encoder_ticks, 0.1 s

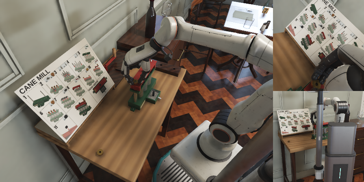R joints -10 -18 116 11 64 -66, 466 179 196, 0 2 -100, 67 74 2, 17, tips 20 48 176, 34 85 178, 9 87 178, -14 58 84, -30 58 76. Torso joints 379. Camera -29 578 792, 53 -43 -73, -63 -78 0
1932,1839,3364,2170,2779,1302,17,20,48,176,34,85,178,9,87,178,-14,58,84,-30,58,76,379

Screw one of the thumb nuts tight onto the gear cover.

1887,1803,3395,2085,2699,1529,2,24,77,166,31,69,173,8,72,171,-15,59,81,-30,58,74,379
